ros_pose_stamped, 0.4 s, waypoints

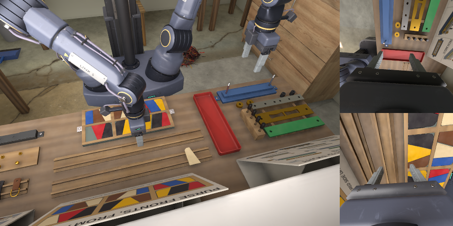R 414 -33 43, 0 0 -100, -100 0 0, 75. L 339 391 232, 0 0 -100, 100 0 0, 75. Camera 847 -46 674, -61 18 -77, 26 97 2
right_pose: {position: {x: 0.4136, y: -0.0329, z: 0.0433}, orientation: {x: 0.707, y: -0.707, z: -0.001, w: 0.002}}
right_gripper: {position: 0.0745}
left_pose: {position: {x: 0.3393, y: 0.3913, z: 0.2319}, orientation: {x: -0.707, y: -0.707, z: 0.000, w: 0.000}}
left_gripper: {position: 0.0745}

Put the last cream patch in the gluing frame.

right_pose: {position: {x: 0.5033, y: 0.1026, z: 0.0432}, orientation: {x: 0.707, y: -0.707, z: -0.001, w: -0.001}}
left_pose: {position: {x: 0.3393, y: 0.3918, z: 0.2317}, orientation: {x: -0.707, y: -0.707, z: 0.000, w: 0.000}}
